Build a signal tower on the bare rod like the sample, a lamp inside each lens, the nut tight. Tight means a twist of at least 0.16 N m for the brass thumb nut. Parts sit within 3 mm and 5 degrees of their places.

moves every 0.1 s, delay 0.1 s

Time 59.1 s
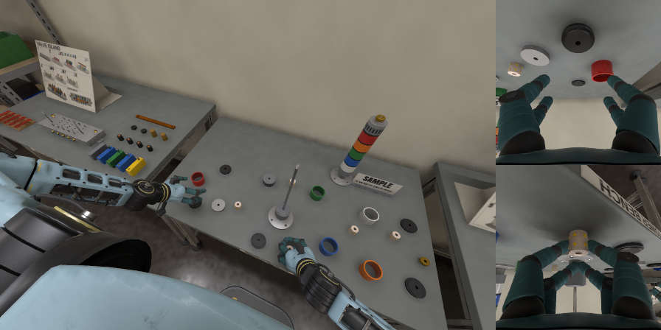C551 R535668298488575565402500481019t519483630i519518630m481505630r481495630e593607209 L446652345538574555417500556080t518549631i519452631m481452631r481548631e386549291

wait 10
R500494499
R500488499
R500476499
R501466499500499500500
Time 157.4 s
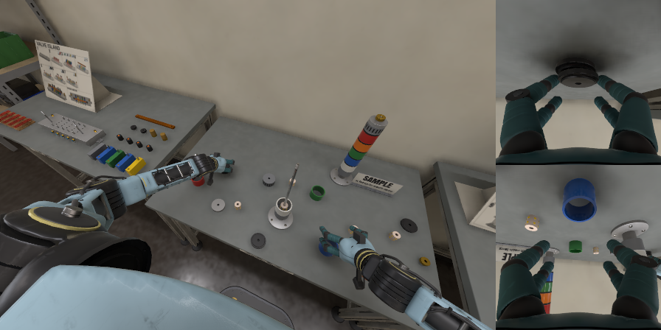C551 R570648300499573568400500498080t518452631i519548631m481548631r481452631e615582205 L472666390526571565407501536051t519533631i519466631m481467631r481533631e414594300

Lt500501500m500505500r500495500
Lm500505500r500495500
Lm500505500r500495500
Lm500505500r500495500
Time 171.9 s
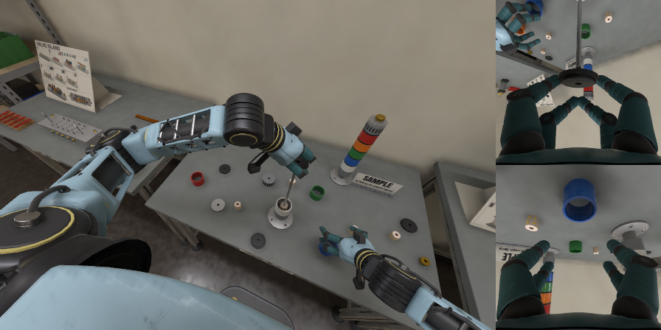C551 R570648300499573568400500498080t518452631i519548631m481548631r481452631e615582205 L533586328565571527460501592048t519532631i519468631m481494630r481505630e427576320

L499503499
L499503499
L499503499
L499503499
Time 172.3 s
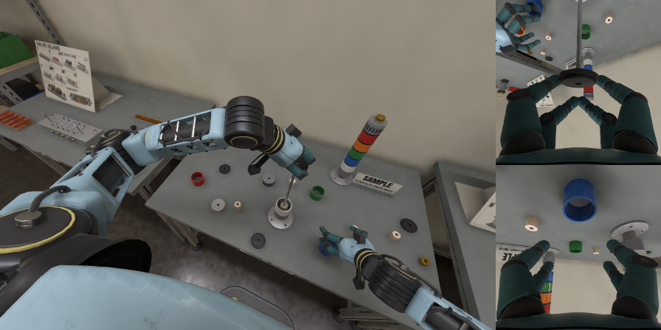C551 R570648300499573568400500498080t518452631i519548631m481548631r481452631e615582205 L533588328565571527460501592048t519532631i519468631m481494630r481505630e427576320

L499503499
L499503499
L499503499
L499504499
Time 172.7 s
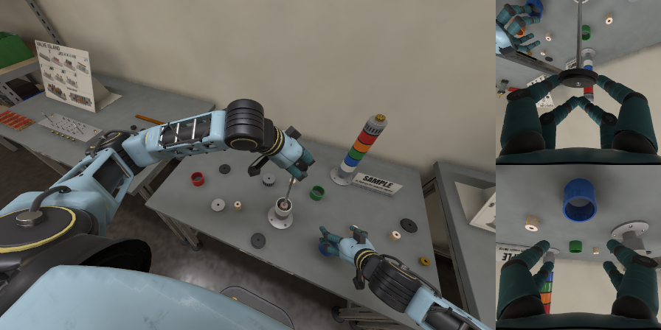C551 R570648300499573568400500498080t518452631i519548631m481548631r481452631e615582205 L533589328565571527460501592048t519532631i519468631m481494630r481505630e427577319

L499504499
L499504499
hold
hold
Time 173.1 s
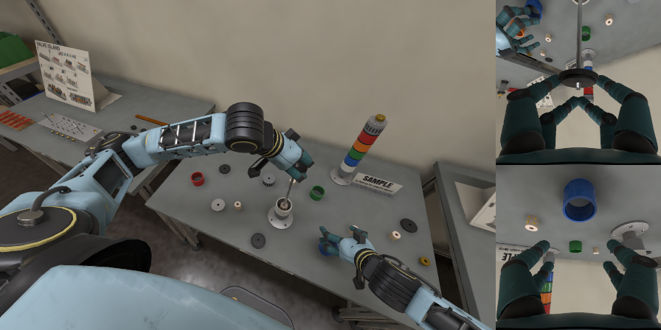C551 R570648300499573568400500498080t518452631i519548631m481548631r481452631e615582205 L533590328565571527460501592048t519532631i519468631m481494630r481505630e426577319

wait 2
L500502499
L500504499
L500509499
L499513499
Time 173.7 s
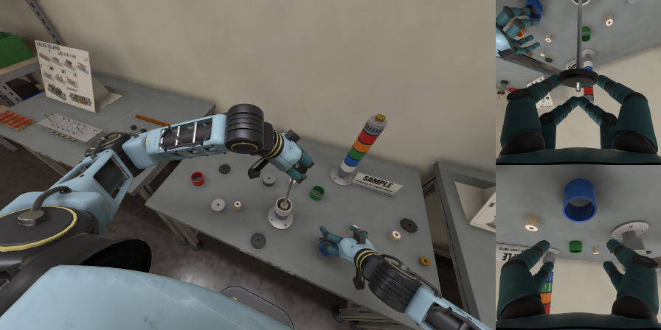C551 R570648300499573568400500498080t518452631i519548631m481548631r481452631e615582205 L534591328565571527460501592048t519532631i519468631m481494630r481505630e426578319

L499517500
L498519500
L499520500
L499521499
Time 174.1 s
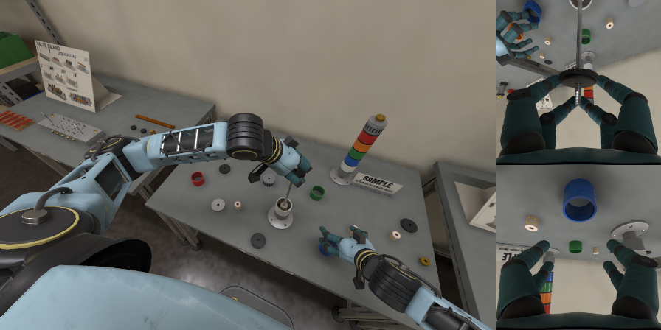C551 R570648300499573568400500498080t518452631i519548631m481548631r481452631e615582205 L534596328565571527460501592048t519532631i519468631m481494630r481505630e425579318

L499520499
L499520499
L500520499
L500521499
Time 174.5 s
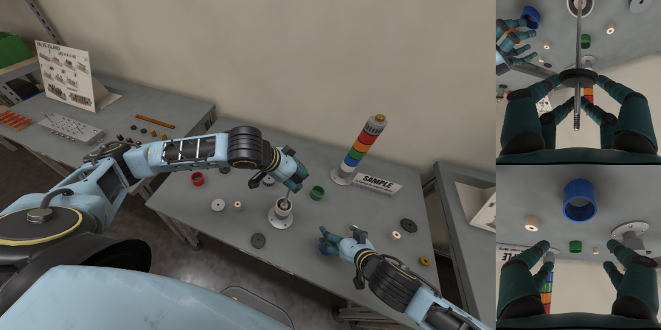C551 R570648300499573568400500498080t518452631i519548631m481548631r481452631e615582205 L534604328565571527460501592048t519532631i519468631m481494630r481505630e423582315

L500521499
L499521499
L500520499
L500520499
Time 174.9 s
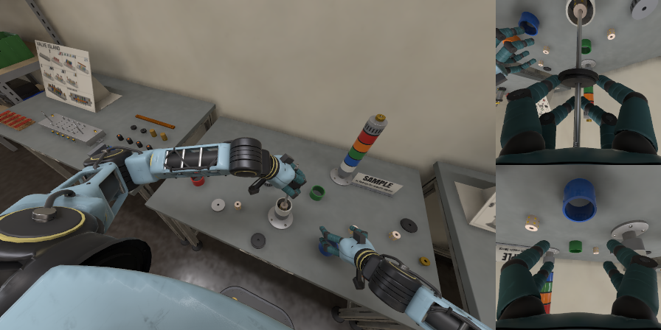C551 R570648300499573568400500498080t518452631i519548631m481548631r481452631e615582205 L534610328565571527460501592048t519532631i519468631m481494630r481505630e423584314

L500520498
L499521498
L499521498
L498521499
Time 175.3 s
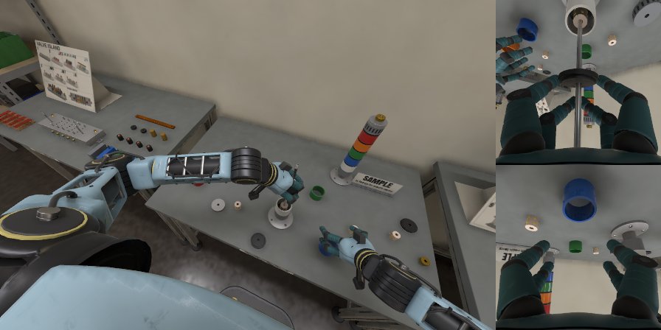C551 R570648300499573568400500498080t518452631i519548631m481548631r481452631e615582205 L534618328565571527460501592047t519532631i519468631m481494630r481505630e422587312

L498522499
L498522499
L499522499
L499521500
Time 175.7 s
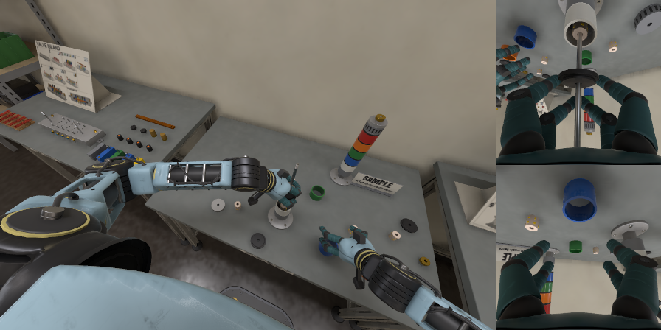C551 R570648300499573568400500498080t518452631i519548631m481548631r481452631e615582205 L533626328565571527460501592047t519532631i519468631m481494630r481505630e421589310

L500521499
L499521499
L499521499
L499521500
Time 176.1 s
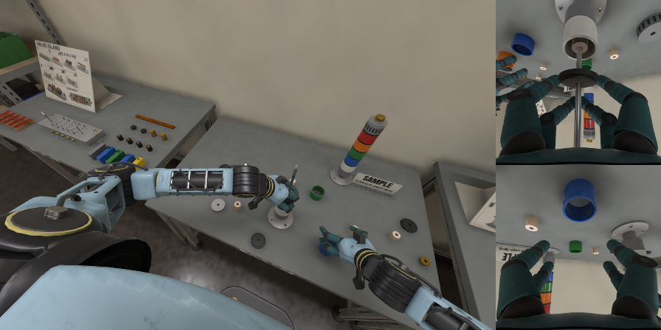C551 R570648300499573568400500498080t518452631i519548631m481548631r481452631e615582205 L534633328565571527460501592047t519532631i519468631m481494630r481505630e422591308

L499520499
L500518499
L500513499
L500509499
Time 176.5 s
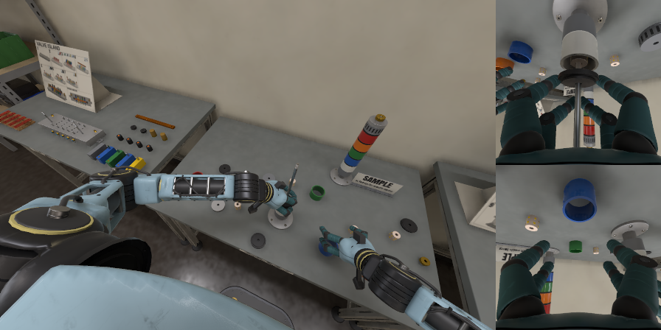C551 R570648300499573568400500498080t518452631i519548631m481548631r481452631e615582205 L534639328565571527460501592047t519532631i519468631m481494630r481505630e422593307

hold
L499502499
hold
hold
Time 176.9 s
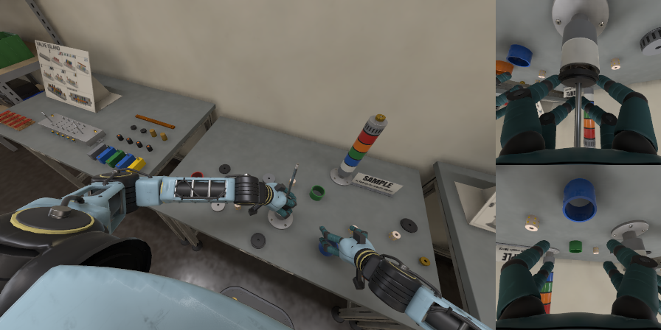C551 R570648300499573568400500498080t518452631i519548631m481548631r481452631e615582205 L534641328565571527460501592047t519532631i519468631m481494630r481505630e422594306

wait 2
L499500500
L499501499
L499502499
L499502499
L499502499
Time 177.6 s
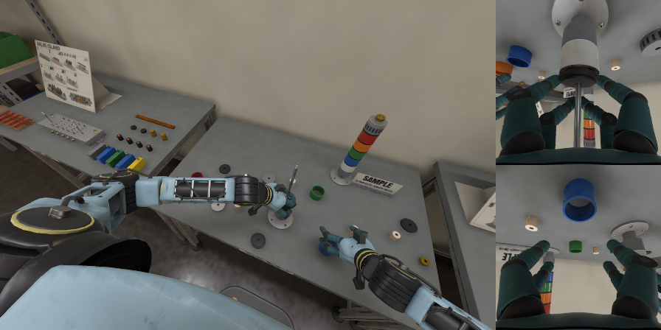C551 R570648300499573568400500498080t518452631i519548631m481548631r481452631e615582205 L534642328565571527460501592047t519532631i519468631m481494630r481505630e422594306

L499502500
L499502500
L500503500
L500503499
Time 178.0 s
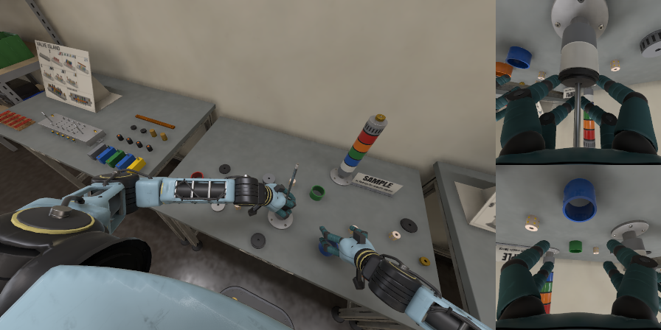C551 R570648300499573568400500498080t518452631i519548631m481548631r481452631e615582205 L533643328565571527460501592047t518532631i519468631m481494630r481505630e422594306

L499503499
L499499499
hold
hold
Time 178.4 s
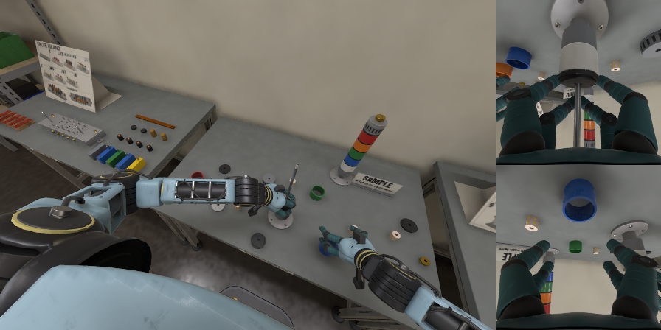C551 R570648300499573568400500498080t518452631i519548631m481548631r481452631e615582206 L534643328565571527460501592047t518532631i519469631m481494630r481505630e422594306

hold
hold
hold
Lt500492499i500513498m500511495r500489495
Lt500499500i500502500m500502499r500498499
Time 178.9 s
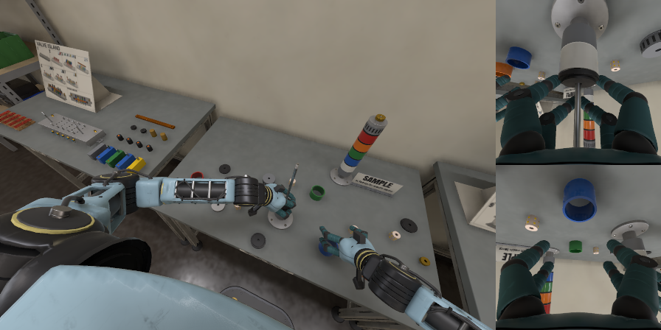C551 R570648300499573568400500498080t518452631i519548631m481548631r481452631e615582205 L534643328565571527460501592048t518532631i519468631m481494631r481506631e422594306

Lt500502500i500498500m500498500r500502500
Lt500504500i500496500m500496500r500504500
Lt500508500i500493500m500489500r500511500
Lt500520500i500480500m500466500r500534500
Lt500518500i500481500m500463500r500538500
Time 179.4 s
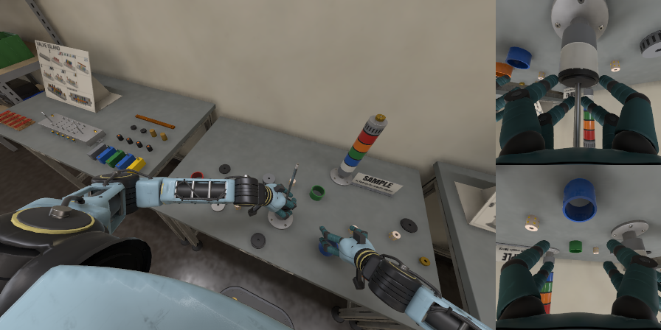C551 R570648300499573568400500498080t518452631i519548631m481548631r481452631e615582205 L533643328565571527460501592067t518543631i519459631m481481632r481518632e422594306

Lt500509500i500489500
Lt500498500i500500499m500485499
Li500504500
Li500503500
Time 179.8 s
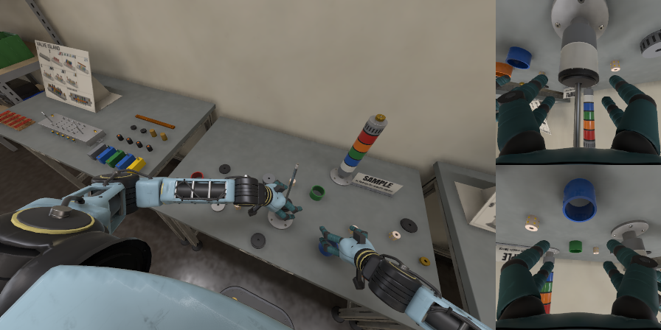C551 R570648300499573568400500498080t518452631i519548631m481548631r481452631e615582205 L534643328565571527460501592084t518550631i519450631m481454631r481546631e422594306

hold
Lm500499500
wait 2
L497499498
L493499497
L485498493
L478498490
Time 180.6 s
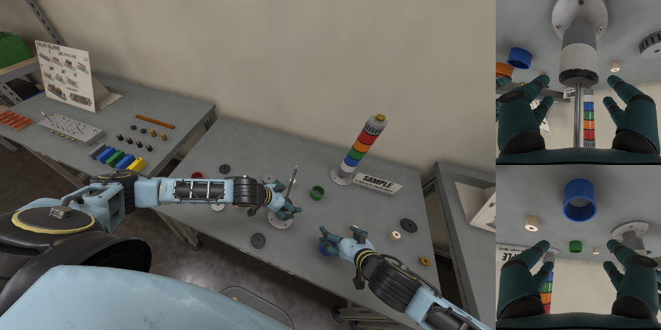C551 R570648300499573568400500498080t518452631i519548631m481548631r481452631e615582205 L532642327565571527460501592081t518549631i519452631m481452631r481548631e420594306

L468496486
L461495486
L459496496
L463499510500502500500
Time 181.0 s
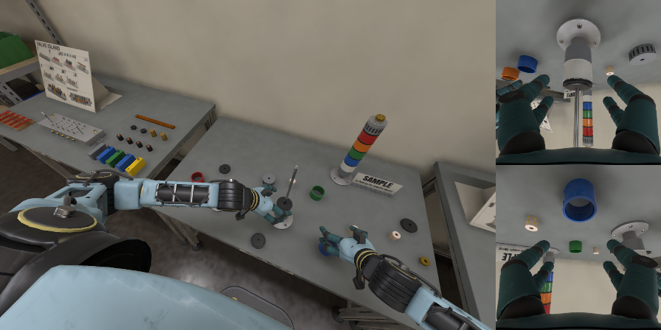C551 R570648300499573568400500498080t518452631i519548631m481548631r481452631e615582205 L522641323565571527460501592081t518549631i519452631m481452631r481548631e413590303

L473503527
L484505539500503501500
L490506546
L492506549500503501500
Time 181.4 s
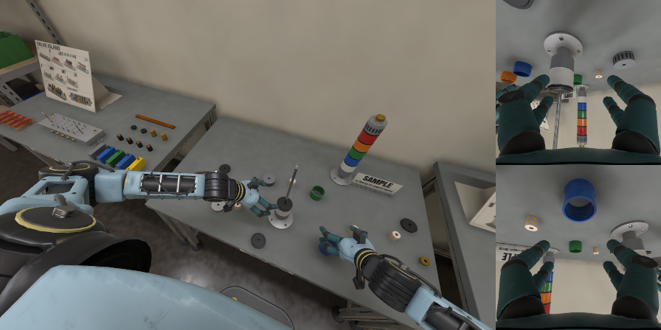C551 R571648300499573568400500498080t518452631i519548631m481548631r481452631e615582206 L514643334565572525463501593081t518549631i519452631m481452631r481548631e406582305

L492505550
L494505549500502500500
L503506544501502500500
L515508538501502500500
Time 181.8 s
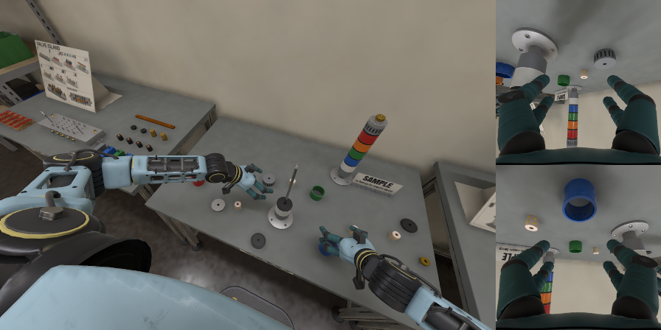C551 R570648300499573568400500498080t518452631i519548631m481548631r481452631e615582205 L512645350566572523465501594081t518549631i519452631m481452631r481548631e410579309

L528510529501502501500
L537510522501502501500
L542511515501502501500
L544511512501502501500
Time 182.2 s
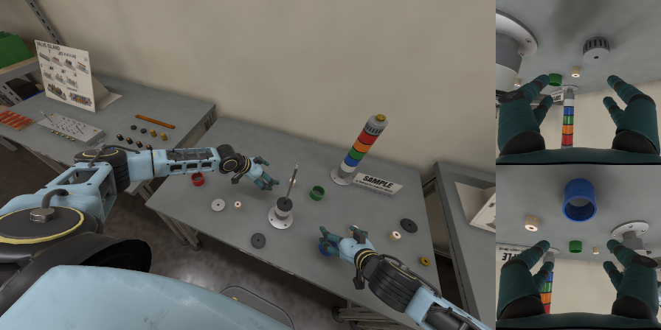C551 R570648300499573568400500498080t518452631i519548631m481548631r481452631e615582205 L523649359566572521468501595081t518549631i519452631m481452631r481548631e422583314

L545511510500502501500
L546511510500502501500
L546511510500502501500
L545513510501502500500
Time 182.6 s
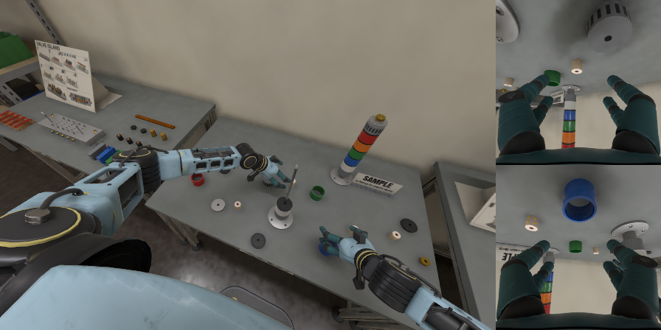C551 R570648300499573568400500498080t518452631i519548631m481548631r481452631e615582205 L538653363566573519471501596081t518549631i519452631m481452631r481548631e438587317

L541519510501502500500
L535526509
L523530505
L512531500501500501500
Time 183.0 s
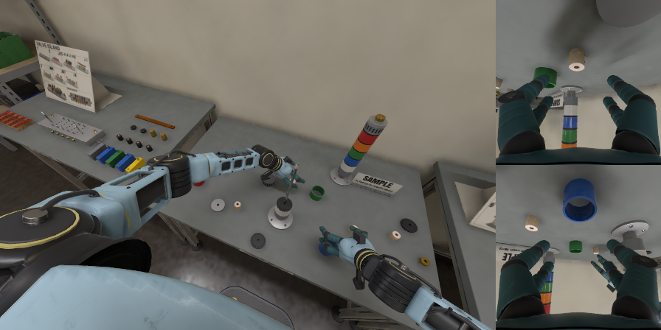C552 R570652298498573568400500497080t518452631i519548631m481548631r481452631e615586204 L548664365566573519472501596081t518549631i519452631m481452631r481548631e456594311

L504525498
L500518497
L499510498
hold
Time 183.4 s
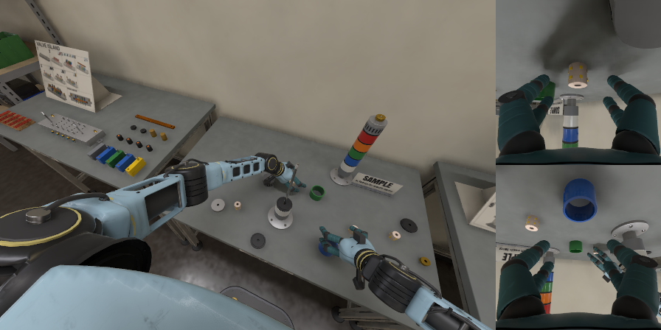C552 R569652298498573568400500497080t518452631i519548631m481548631r481452631e615586204 L549671365566573519472500596081t518549631i519452631m481452631r481548631e462597308

hold
hold
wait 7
Lt500496500i500505500m500505500r500494500
hold
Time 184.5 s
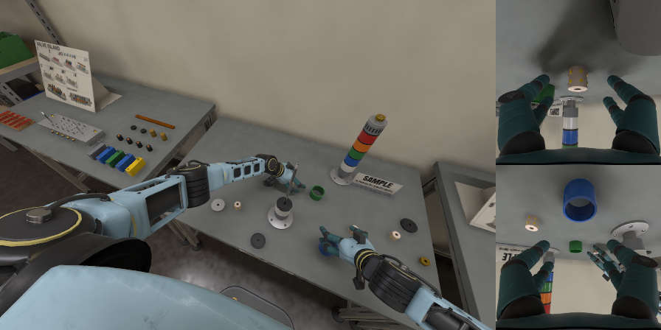C552 R570652298498573568400500497080t518452631i519548631m481548631r481452631e615586204 L549672365566573519472499596079t518548631i519453631m481453631r481547631e463597308

Lt500496500i500505500m500505500
Lt500496500i500505500m500505500r500495500
Lt500496500i500505500m500505500r500495500
Lt500496500i500505500m500505500r500495500
Lt500496500i500505500m500505500r500495500
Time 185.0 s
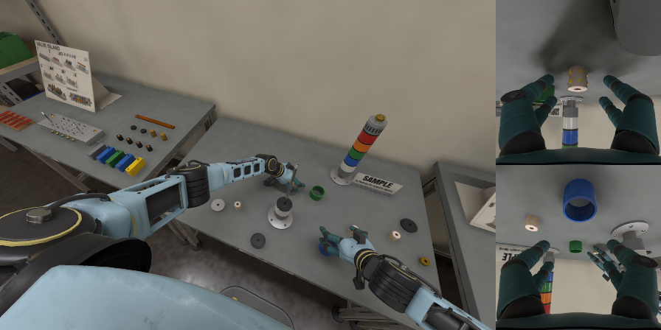C552 R570652298498573568400500497080t518452631i519548631m481548631r481452631e615586204 L549672365566573519472499596066t518542631i519459631m481460631r481540631e463597308

Lt500495500i500505500m500505500r500495500
Lt500495500i500505500m500505500r500495500
Lt500495500i500505500m500505500r500495500
Lt500495500i500505500m500505500r500495500
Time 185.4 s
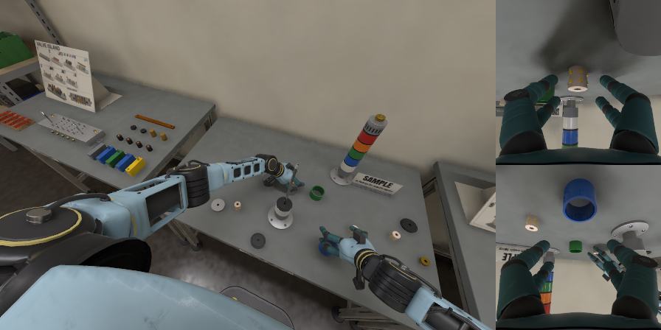C552 R570652298498573568400500497080t518452631i519548631m481548631r481452631e615586204 L549672365566573519472499596055t518536631i519465631m481465631r481534631e463597308

Lt500495500i500505500m500505500r500495500
Lt500495500i500505500m500505500r500495500
Lt500495500i500505500m500505500r500495500
Lt500495500i500505500m500505500r500495500
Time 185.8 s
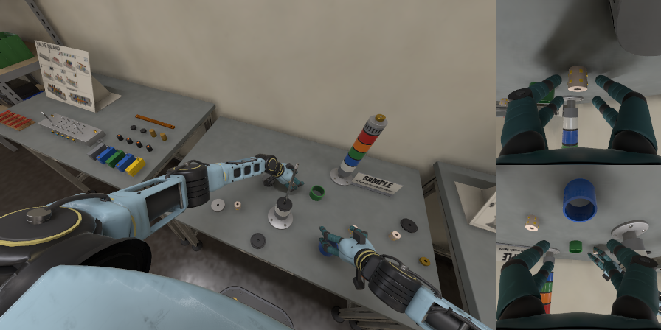C552 R570652298498573568400500497080t518452631i519548631m481548631r481452631e615586204 L549672365566573519472499596044t518530631i519470631m481471631r481529631e463597308

Lt500494500i500505500m500505500r500495500
Lt500494500i500505500m500505500r500495500
Lt500494500i500505500m500505500r500495500
Lt500494500i500505500m500505500r500495500
